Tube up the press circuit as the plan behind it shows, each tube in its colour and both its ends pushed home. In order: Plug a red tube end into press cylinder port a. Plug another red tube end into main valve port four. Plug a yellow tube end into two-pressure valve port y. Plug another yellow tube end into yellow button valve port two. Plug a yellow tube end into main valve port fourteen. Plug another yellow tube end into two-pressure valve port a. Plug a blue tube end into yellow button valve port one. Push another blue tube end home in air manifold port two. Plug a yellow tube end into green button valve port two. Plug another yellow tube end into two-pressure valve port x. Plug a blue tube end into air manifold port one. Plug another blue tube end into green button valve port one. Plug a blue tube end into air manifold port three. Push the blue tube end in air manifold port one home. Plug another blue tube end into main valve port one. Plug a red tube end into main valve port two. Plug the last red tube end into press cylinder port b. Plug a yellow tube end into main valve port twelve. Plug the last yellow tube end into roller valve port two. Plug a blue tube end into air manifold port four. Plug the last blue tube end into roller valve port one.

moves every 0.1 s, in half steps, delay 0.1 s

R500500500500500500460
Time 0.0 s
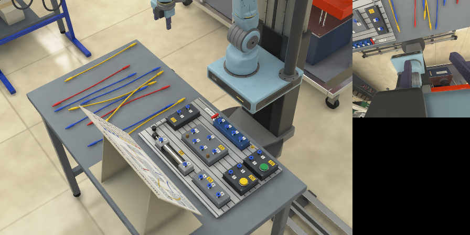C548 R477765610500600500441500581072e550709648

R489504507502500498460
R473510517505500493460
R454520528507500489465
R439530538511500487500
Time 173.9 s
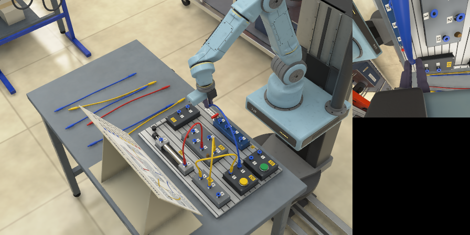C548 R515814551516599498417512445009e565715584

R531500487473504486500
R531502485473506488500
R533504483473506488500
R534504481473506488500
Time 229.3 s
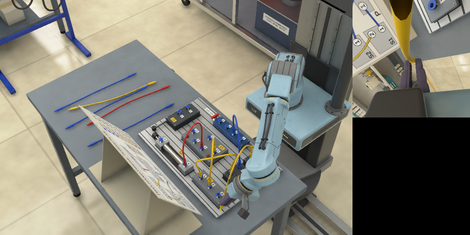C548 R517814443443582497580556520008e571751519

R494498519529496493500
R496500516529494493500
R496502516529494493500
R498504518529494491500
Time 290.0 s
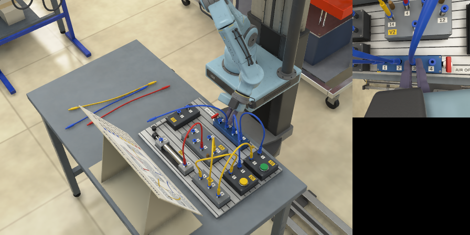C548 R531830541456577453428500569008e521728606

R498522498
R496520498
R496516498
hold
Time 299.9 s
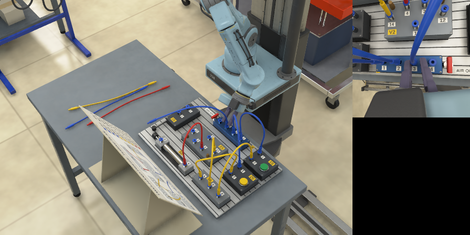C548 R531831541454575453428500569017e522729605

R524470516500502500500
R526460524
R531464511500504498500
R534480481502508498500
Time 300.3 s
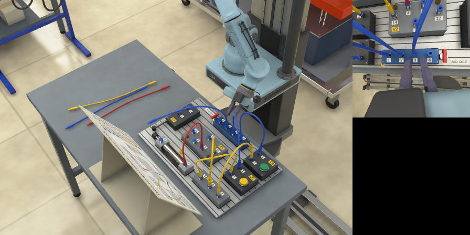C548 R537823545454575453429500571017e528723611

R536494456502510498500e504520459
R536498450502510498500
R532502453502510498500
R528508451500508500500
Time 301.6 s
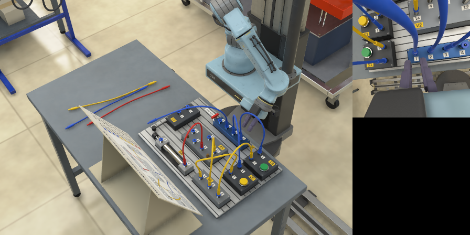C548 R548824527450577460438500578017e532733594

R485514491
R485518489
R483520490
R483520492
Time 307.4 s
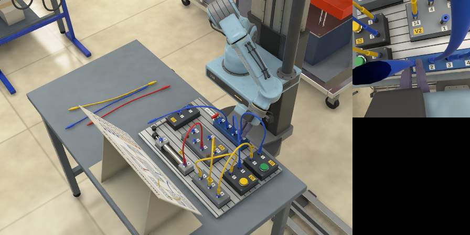C548 R542829524450577460439500579008e529736591

R500506500
R500508500
R500506500
R500504500
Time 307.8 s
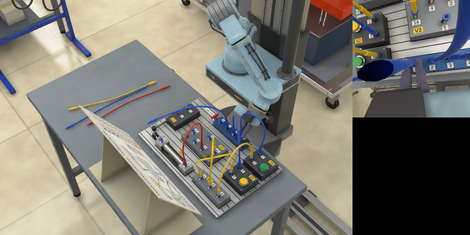C548 R542830524449577460439500579008e529736590

hold
hold
R500510498
R500516498
R498518498
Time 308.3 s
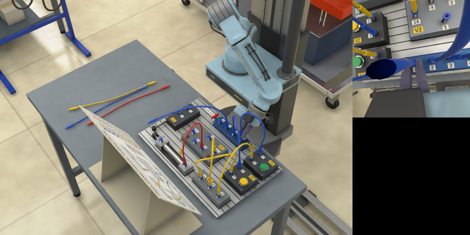C548 R542831524449577460439500579008e529737590

R498520496
R498522496
R496520496
R496518496
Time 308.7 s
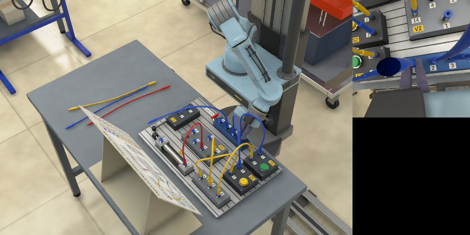C548 R542832524449576460439500579008e529738589

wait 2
R498512498
R498504498
R500500498
R500498498e492502501
hold
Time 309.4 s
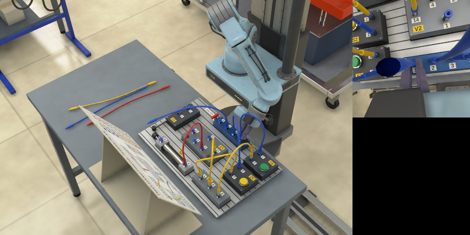C548 R542832524449577461439500579008e529737589

hold
hold
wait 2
R500498498500500500514
hold
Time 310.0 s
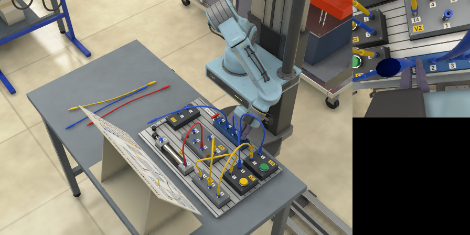C548 R542832524450577461439500579008e528738589

R500494500
R500492502498500500494
R500492500
hold
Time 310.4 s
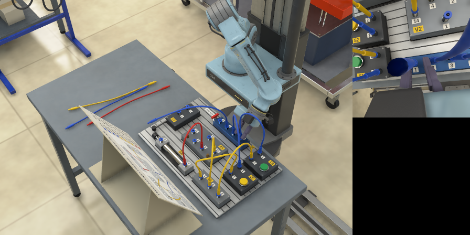C548 R542831524450577460439501579022e528737590

hold
hold
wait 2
R500500500500500500496
hold
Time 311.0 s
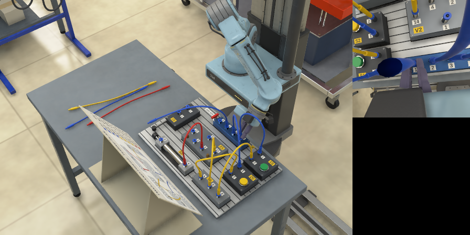C548 R542831524450577460439501579010e528737590

hold
hold
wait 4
R500504500
R500508500
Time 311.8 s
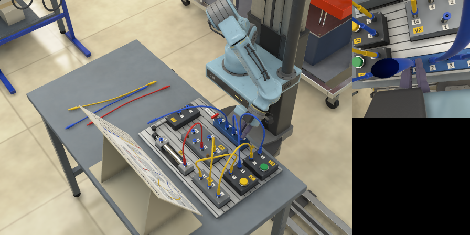C548 R542831524450577460439501579009e528737590

R500510500
R500512500
R500512498502500500500
hold
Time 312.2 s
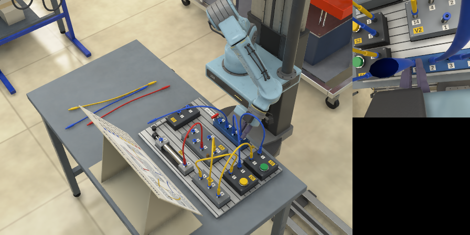C548 R542831524449576460439501579009e528737590

hold
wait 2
R500506500
R500502500
R500498500
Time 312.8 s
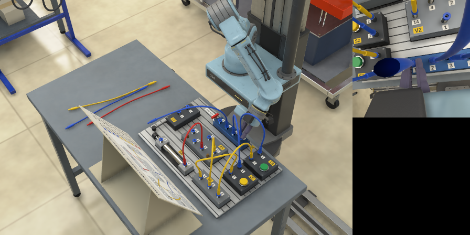C548 R542831524449576460439500579009e528737590

hold
R500496500
hold
hold
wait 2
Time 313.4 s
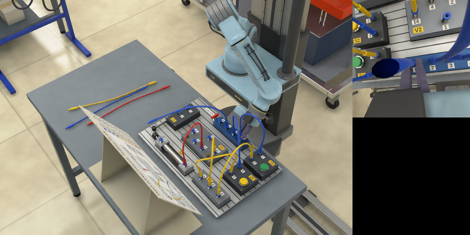C548 R542831524450577461439500579009e528737590

R500496500500498500508
hold
hold
hold
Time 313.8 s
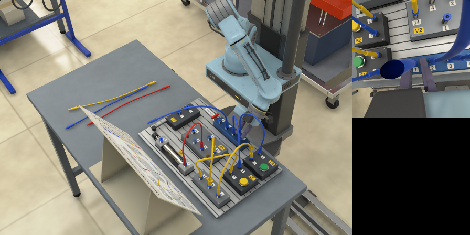C548 R542830524450577460438500578017e528737590

R507492505
R519476512500498500500
R530458523500492500500
R534448539502486500500
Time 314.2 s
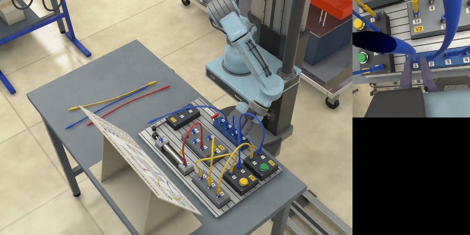C548 R546825527451577459436501577017e530733594

R521452556502480498500
R499466572502478498500
R481478580504478498500e491452593
R474484583504478498500
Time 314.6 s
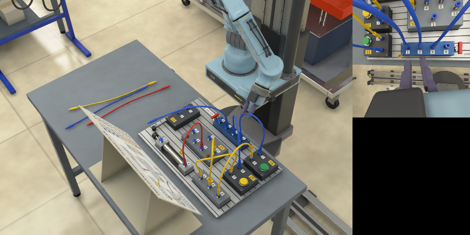C548 R547817539458578453426500567017e531724607

R467490573504476498500
R466490561508472497500e542458601
R463490552510472497509
R464490542508474497500
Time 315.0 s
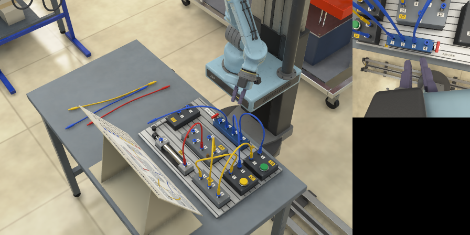C548 R540815555469581450414499551017e535714629

R459492536510474497500e558482557
R464492525508478497500
R473492515506484497500
R475496512506488499500
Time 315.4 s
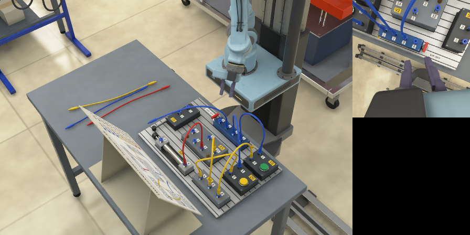C548 R533813561479584450407498536026e546710642

R477496512504488500500
R477496510504488500500e483500516
R469494511506484499500e454504522
R461494516510478497500e419510534
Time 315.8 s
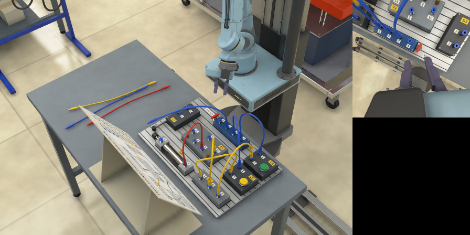C548 R527812564484586452404497527026e545710645

R451492517510476497500
R449492515510472499500
R447494511512470499500
R446496507512470501500
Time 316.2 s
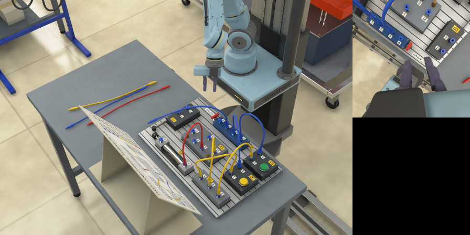C548 R515810568496590457400498504026e517717656

R450496505511470505500
R456496502509472509500
R458498500509474513500e460524504
R460498498508474517500
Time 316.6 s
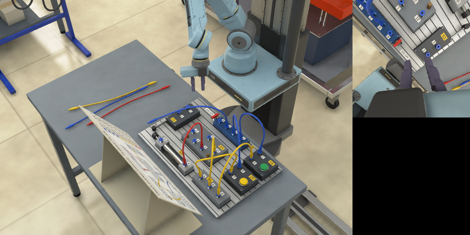C548 R506809568500593463401493485026e505723659

R462498498504476520500
R464498497504476522500
R466496497504476522500
R465496495502478522500
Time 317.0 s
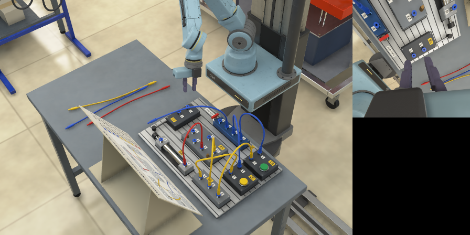C548 R497809568491594466409478464026e501725659

R465498495502478524500
R465498493504478522500
R461498494504476522500
R461500494502476522500
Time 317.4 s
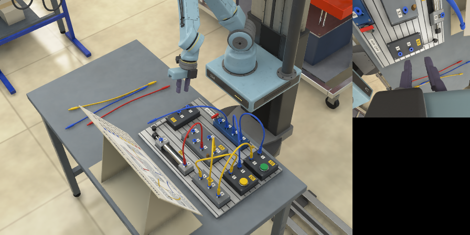C548 R488808566481592466422465448026e502725657

R463500491502478522500
R461498488504478522500
R460498486504478522500
R460500486502476522500
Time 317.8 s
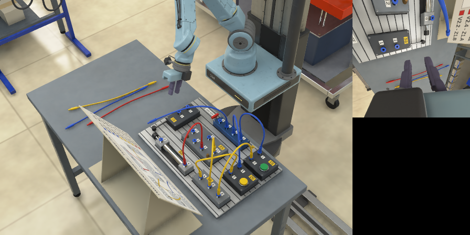C548 R481808564473590465437456436026e501725655

R458498484502476522500e487508491
R456498480504478522500
R455498474504478524500
R451498466502476524500
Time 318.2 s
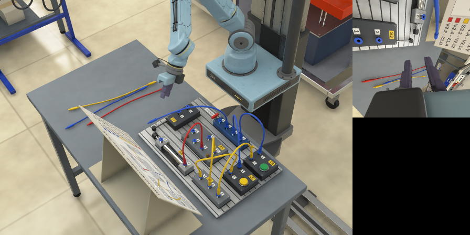C548 R472808560465586462457449425026e498727653

R448502461502478520500e468524475
R455514448501486514500
R469524443501492508500
R481524452501494506500
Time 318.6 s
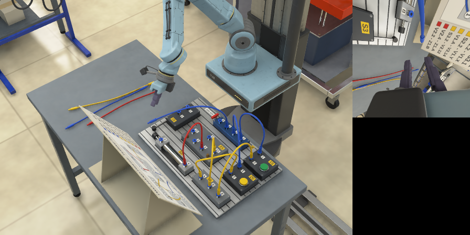C548 R461811548460581458476446419026e490733643

R489516469
R497508484
hold
R500500500
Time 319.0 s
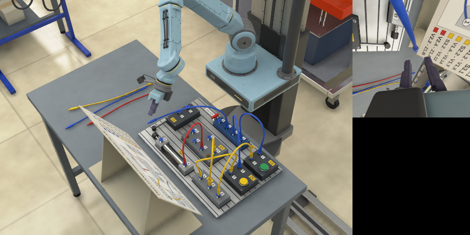C548 R459813544459581457478446419026e488736639

hold
R500502498
R501506492
R503510486500500498500
R502518480
R502522478
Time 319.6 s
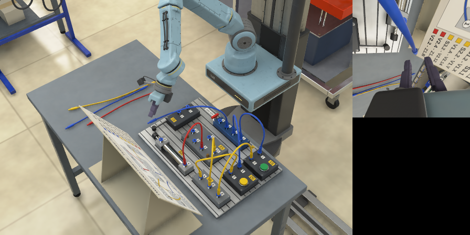C548 R459814542460581457477446419026e488737638

R500516482
R501508488
R500504496
Re494506503
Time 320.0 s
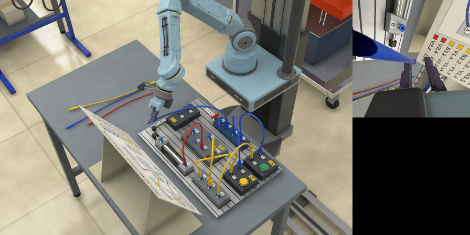C548 R460818539460581457477446419026e486739633

hold
R500500500
R502500500500500500474
R500500500
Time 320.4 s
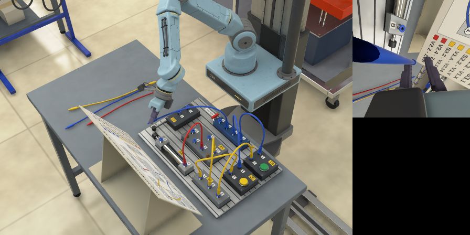C548 R460818539460581457477446419026e485740634

hold
hold
hold
hold
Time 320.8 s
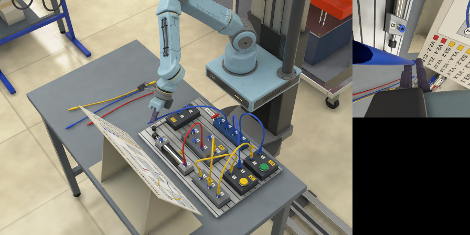C548 R460818539460581457477446419009e485740634

hold
hold
R507498493499500492500
R515496489497500484500
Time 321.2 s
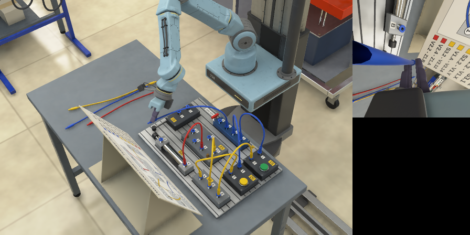C548 R460818539460581457477446419008e485740634

R521494484496498476500
R526494479495498472500
R532494477495498468500
R534494479493498469500
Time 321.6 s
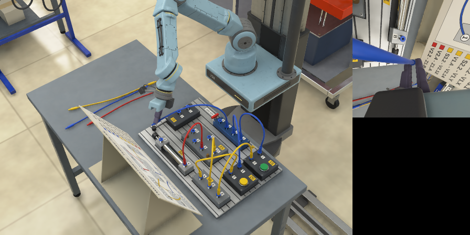C548 R464817535474585455469448420008e481744635

R534494481495500470500
R536494481497500470500
R540496480499500468500
R541498482499500468500
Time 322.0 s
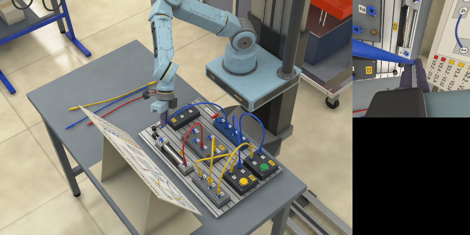C548 R472815530494587451458454422008e476751635

R543498484499502470500
R547498486501502468500e479536490
R549500489503502468500
R551504491503502470500
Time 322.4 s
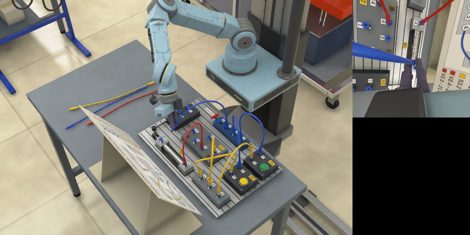C548 R482815527515586451447465422008e472758633

R558504493505504469500
R560506496505504471500
R571512503507504471500
R579518509508504475500e491520493
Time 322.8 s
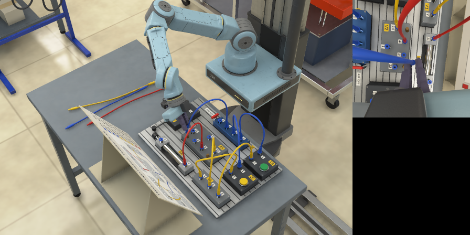C548 R494816525534582454439482423008e469763630

R580528515508504479500
R566536518506504481500
R541536514505504486500
R521532510503504492500
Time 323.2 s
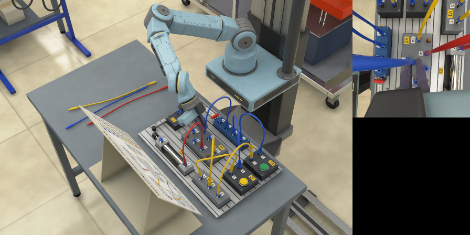C548 R512823529547577457434498425008e467768628

R509518505
hold
hold
R500500500
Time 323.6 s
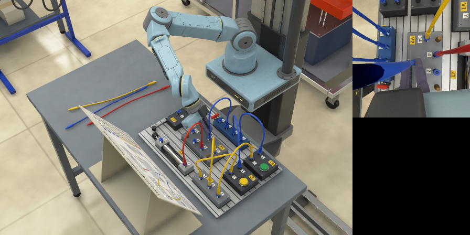C548 R513826530548577457433500426008e466769628

hold
R500506502
R498512502
R498510502
hold
